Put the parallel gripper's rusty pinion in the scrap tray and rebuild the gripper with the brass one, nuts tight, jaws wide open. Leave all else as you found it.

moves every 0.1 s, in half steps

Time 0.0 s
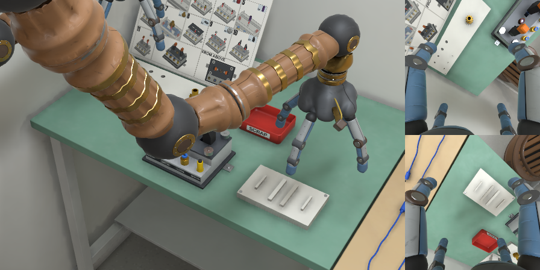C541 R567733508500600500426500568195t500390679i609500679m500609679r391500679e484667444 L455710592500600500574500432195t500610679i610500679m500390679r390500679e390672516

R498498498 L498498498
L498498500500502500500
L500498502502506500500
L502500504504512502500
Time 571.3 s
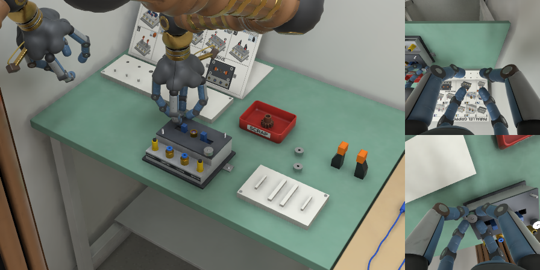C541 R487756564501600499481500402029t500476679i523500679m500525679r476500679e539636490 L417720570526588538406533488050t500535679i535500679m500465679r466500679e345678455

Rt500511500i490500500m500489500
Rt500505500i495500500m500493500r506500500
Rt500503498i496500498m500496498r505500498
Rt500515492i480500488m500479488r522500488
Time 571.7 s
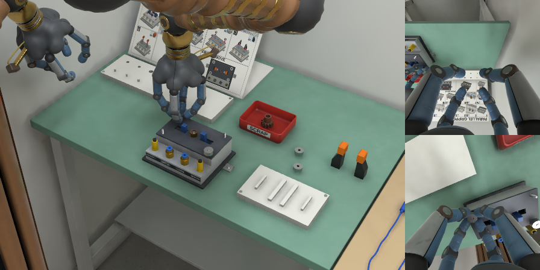C541 R487756564501600500481500402018t500481679i518499679m500519679r481500680e539635490 L417720570526588538406533488050t500535679i535500679m500465679r466500679e345678455

Rt500521488i471500482m500471482r530500482
Rt500521488i472501482m500472482r530500481
R500498496500502500500t500522487i471501481m500470481r531500480
R500498496500514500500t500521487
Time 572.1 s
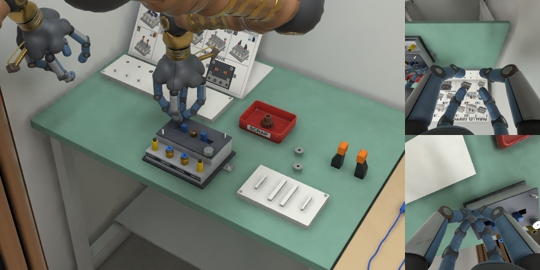C541 R487756564501600500479500402015t500483679i516499678m500518679r482500679e539636489 L417720570526588538406533488050t500535679i535500679m500465679r466500679e345678455

R498498496500528500500t500522486i470501480m500469479r532499478
R500498498500548500500t500524485i467502478m499466477r535499476
R500498498500566500500t500526483i464502474m499464474r538499472
R500498496500576500500r538498473e495524484
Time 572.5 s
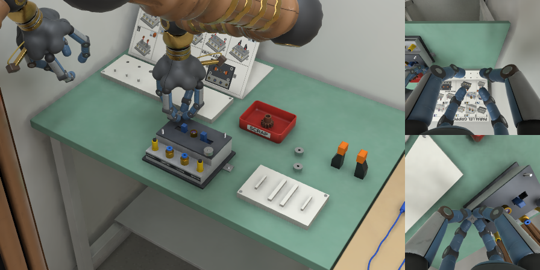C541 R487756564500600499448499414015t500483679i516499678m500518679r482501679e539640486 L417720570526588538406533488050t500535679i535500679m500465679r466500679e345678455

R500498498500576500500r537497473e495524484
R500498498500574500500i465503475m499464475e494528481
R498498498500576498500e492530481
R498498498500576498500e490528483
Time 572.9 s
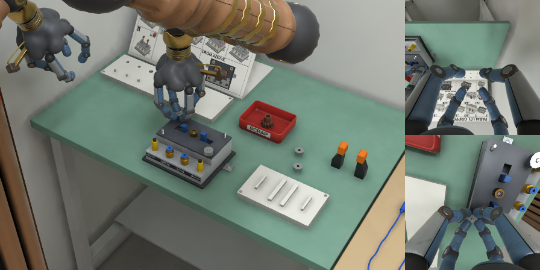C541 R487756564500600499407500464015t500483679i516499678m500518679r482501679e538646482 L417720570526588538406533488050t500535679i535500679m500465679r466500679e345678455

R498498498500574500500e488528481
R500498498500574500500t500525484i466503476m498465475r536496474e486530481
R500498498500576500500e486530481
R500498500502576498500e486530481
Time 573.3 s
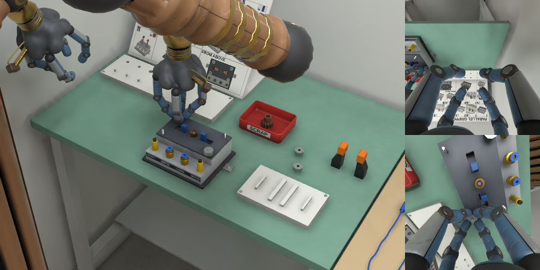C541 R487756563499600499402499521015t500484679i516499678m500518679r482501679e535652478 L417720570526588538406533488050t500535679i535500679m500465679r466500679e345678455

R500498500500574498500e484530480
R500498500500574500500e482530482
R502498500500576500500e480530480
R502498500500576498500t500524484i466504476m500465476r536496475e478530482
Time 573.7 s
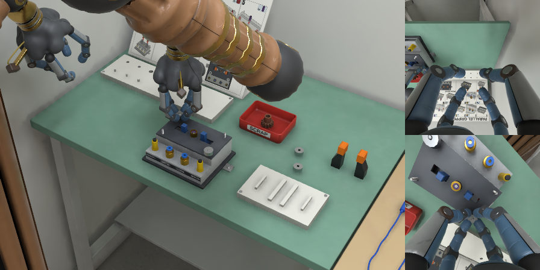C541 R486756563499600499425500566015t500484679i516499678m500518679r482501679e531659473 L417720570526588538406533488050t500535679i535500679m500465679r466500679e345678455

R500498500500574498500e478528482
R500498500502574498500e478528482
R502498500502576500500e474528481
R502498500500576500500e471528483
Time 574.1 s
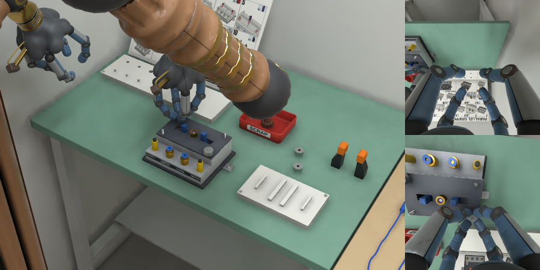C541 R486756564499600500480500598015t500483679i517499679m500518679r483501679e526666469 L417720570526588538406533488050t500535679i535500679m500465679r466500679e345678455

R502498498500574498500i466505476r535495475e471528485
R502498498500574498500e471528485
R502498498500576498500e471526485
R500498498500576498500t500523485m500468477r533495476e469524487
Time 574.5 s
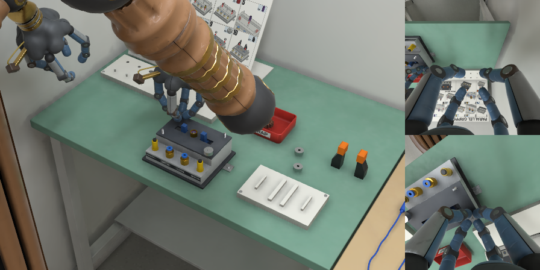C541 R486756564499600500530500595012t500485678i515499678m499516678r484501678e519672466 L417720570526588538406533488050t500535679i535500679m500465679r466500679e345678455

R500498498502574498500e469522487
R502498498502574500500e469520487
R502498498500576500500e467520489
R502498498500576498500e469520493
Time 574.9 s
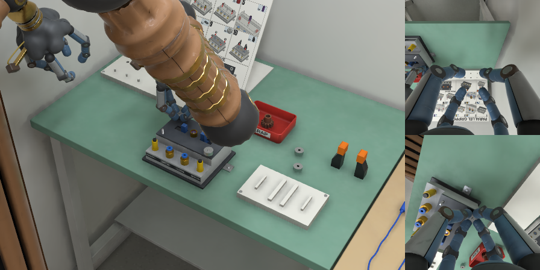C541 R486756564499600500582501557012t500485678i515499678m499516678r484500678e512677463 L417720570526588538406533488050t500535679i535500679m500465679r466500679e345678455

R502498498500574498500e471518491
R502498498500574498500e470516493
R502498498500576498500e470514493
R502498498502576498500e472512493
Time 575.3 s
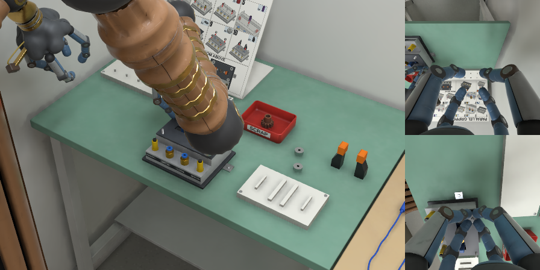C541 R486756564500600500600500504011t500485678i515498678m500516678r484501678e505681461 L417720570526588538406533488050t500535679i535500679m500465679r466500679e345679455

R502498498502576498500i467507476m500469478r533494477e474510496
R502498498500576500500
R502498498500576500500i467510476m497469478r533491477
R502498500500576498500
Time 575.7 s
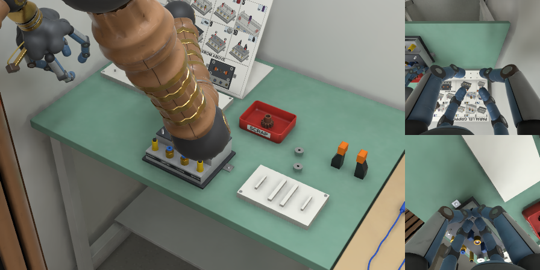C541 R486756564499600500589500455011t500485678i515495678m504515678r485504678e499683460 L417720570526588538406533488050t500535679i535500679m500465679r466500679e346678455

R502498500500574498500i467513476m493469479r531487478
R504498498500558498500e490504501
R502498498500482500500i467516476m488469479r531487478e508498501
R502498496i467518476m486469478r531488477
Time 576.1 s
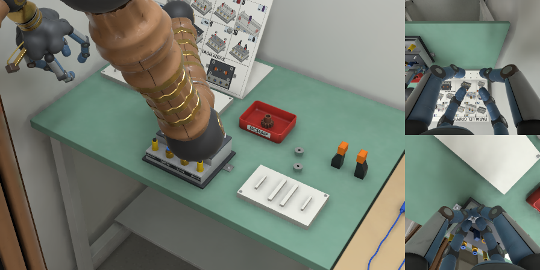C541 R486756564500600500578500437011t500485678i515495678m505516678r485500678e497684460 L417720570527588538406533488050t500535679i535500679m500465679r466500679e346679455

hold
hold
Rt501522486i467518476m488469478r532493477
Rt501522486i468518476
R500500496500504500500t501521487i469518477m487470479r531494478
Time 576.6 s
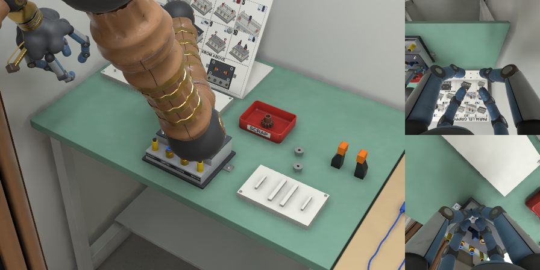C541 R486756564500600500578500438011t500485678i515496678m504516678r484497678e497684460 L417720570527588538406533488050t500535679i535500679m500465679r466500679e346679455

R500500496500508500500t501520487i469518477
R500500496500512500500t501520487m487470479
R500500496500514500500t501520487i470518478r530494479
R500498496500516500500t502519487m486470479
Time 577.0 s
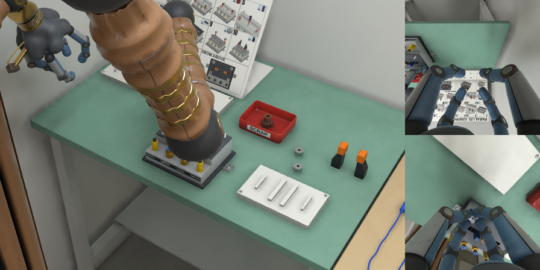C541 R486756564500600500573500432012t500486678i515496678m504517678r484497678e496684460 L417720570527588538406533488050t500535679i535500679m500465679r466500679e346679455

R500498496500518500500t502519488i471519479m486470480
R500500496500516500500t502519488
R501500494500514500500t502519488m485470479
R501500494500512500500t502519488
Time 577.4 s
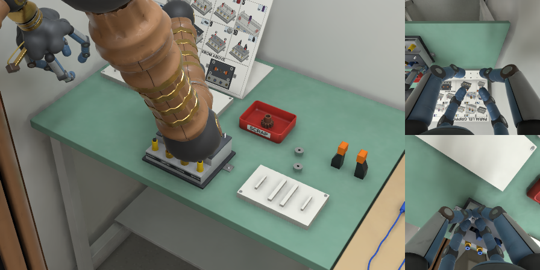C541 R486756564500600500566500425012t500486678i515496678m504517679r484498678e495684460 L417720570527588538406533488050t500535679i535500679m500465679r466500679e346679455

R500498498500498500500t502519488r530495479
Rt502519488m484470479
Rt502518488
Rt502518489
Rt502518489
R500498498500500500500t502518489i472518480r531496479
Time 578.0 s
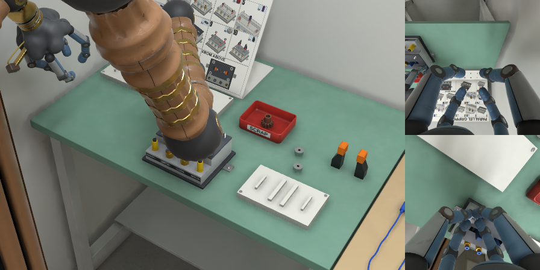C541 R486756564500600499567500426012t500486678i514497678m502517679r483498679e495684461 L417720570527588538406533488050t500535679i535500679m500465679r466500679e345679455

Rt502518489m484469479
Rt502518488
Rt502518488m484469478
Rt502514491i476512484m489473482r526497483
Rt501506497i491504495m496490495r511499495
Rt500499500i501500500m500501500r500499500
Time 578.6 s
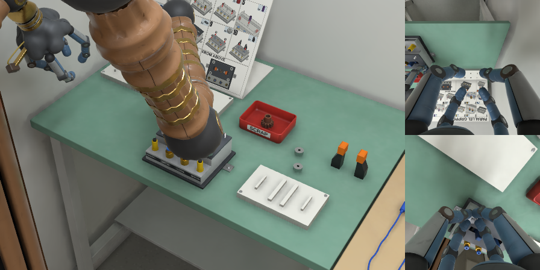C541 R486756564500600499568499426013t500485678i514497678m502518679r482498679e496684461 L417720570527588538406533488050t500535679i535500679m500465679r466500679e346679455

Rt500499500i501501500r499500500
Rt500498500i502501500m500502500r498500500
Rt500497500i504501500m500503500r497501500
Rt500495500i507501500m500505500r495501500
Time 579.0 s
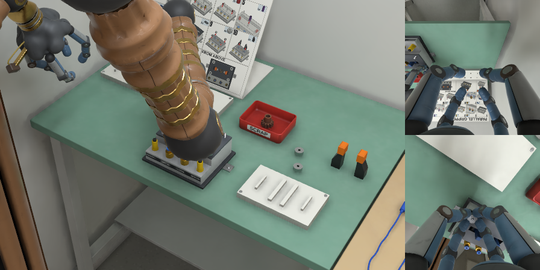C541 R486756564500600499567499426017t500483678i516497678m501520679r480497679e496684461 L417720570526588538406533488050t500535679i535500679m500465679r466500679e346679455

Rt500495501i506502501m499504500r496502500
Ri504502501m499502500
Ri502502501
Rt500499500
Rt500499500
R498498496
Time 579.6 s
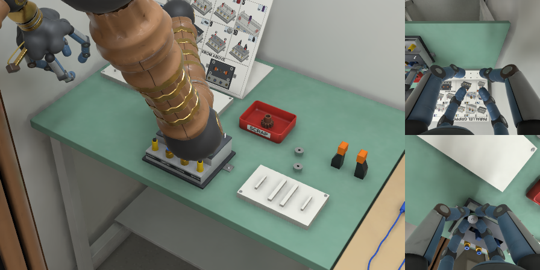C541 R486756564500600499567499426026t500477679i522500679m501523679r477499679e496684461 L417720570526588538406533488050t500535679i535500679m500465679r466500679e346679455

R498494496i501500500
R500492496
R500488496
R500482496
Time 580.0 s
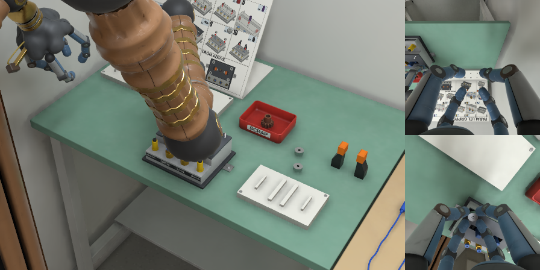C541 R486754564500600499567500426026t500477679i523500679m501523679r477499679e495684460 L417720570526588538406533488050t500535679i535500679m500465679r466500679e346679455

R500478498
R500478500
R500486500
R500494498
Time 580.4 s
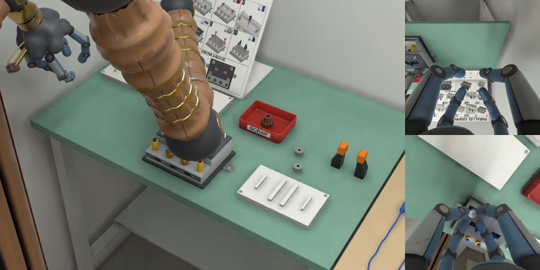C541 R486751564500600499567500426026t500477679i523500679m501523679r477499679e496684461 L417720570526588538406533488050t500535679i535500679m500465679r466500679e346679455

hold
hold
R502496496502496500500t500495500i505500500m499505500r496501500
R505494494502492500500t500494500r495501500
R509492491500484500500i505500500
